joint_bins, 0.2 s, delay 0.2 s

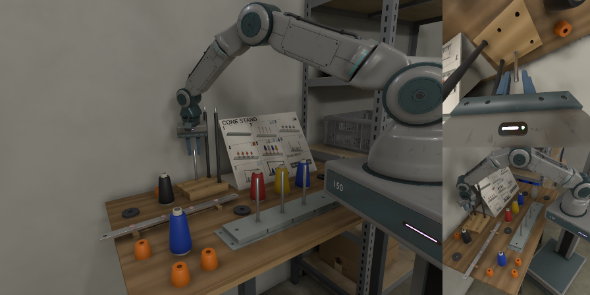R joints 45 56 -9 71 -6 44 -129, 465 -544 154, -4 -25 -97, 99 -12 -1, 24. Torso joints 613. Base. Camera 534 409 392, -18 -96 -23, -98 20 -5

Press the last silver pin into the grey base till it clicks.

128 130 128 127 128 127 128 56 128 128 128 128
